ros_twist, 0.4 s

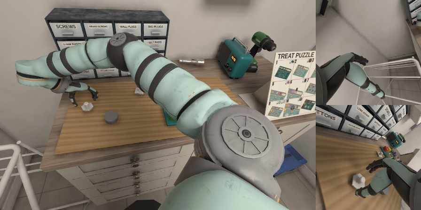R 571 -229 56, 0 0 -100, -23 -97 0, 60, tips 13 3 105, 20 76 106, 5 76 105. L 481 203 369, 0 0 -100, -100 0 0, 81, tips 13 10 103, 18 -89 104, 3 -90 105. Base. Head -52 42. Camera 96 -65 491, 39 -58 -71, -78 -62 8

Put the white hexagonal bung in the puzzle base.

right_twist: {linear: {x: 0.003, y: 0.000, z: -0.022}, angular: {x: 0.00, y: 0.00, z: 0.00}}
right_gripper: {position: 0.049}
right_thumb: {thumb_x: 0.000, thumb_y: 0.021, thumb_z: 0.000}
right_index: {index_x: 0.000, index_y: -0.019, index_z: 0.000}
right_middle: {middle_x: 0.000, middle_y: -0.020, middle_z: 0.000}
left_twist: {linear: {x: 0.000, y: 0.000, z: 0.000}, angular: {x: 0.00, y: 0.00, z: 0.00}}
left_gripper: {position: 0.081}
left_thumb: {thumb_x: 0.000, thumb_y: 0.000, thumb_z: 0.000}
left_index: {index_x: 0.000, index_y: 0.000, index_z: 0.000}
left_middle: {middle_x: 0.000, middle_y: 0.000, middle_z: 0.000}
cmd_vel: {linear: {x: 0.000, y: 0.000}, angular: {z: 0.000}}
head: {pan: 0.00, tilt: 0.00}
